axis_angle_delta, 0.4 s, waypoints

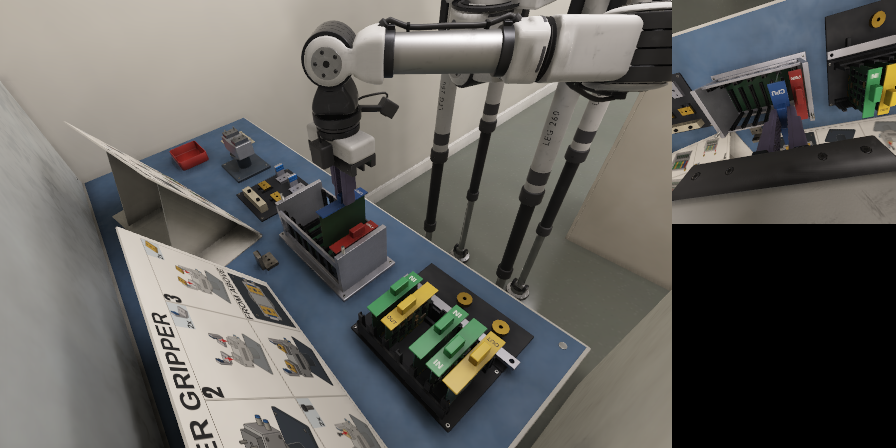R 679 58 181, 3 0 -100, 2 100 0, 11. Base. Camera 940 423 535, -39 -62 -68, -77 62 -12

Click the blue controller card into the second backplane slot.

position: 0.4 0.1 -0.9; rotation: 0.06 1.00 0.01 2.0; gripper: 0.0
base: 0.0 0.0 0.0
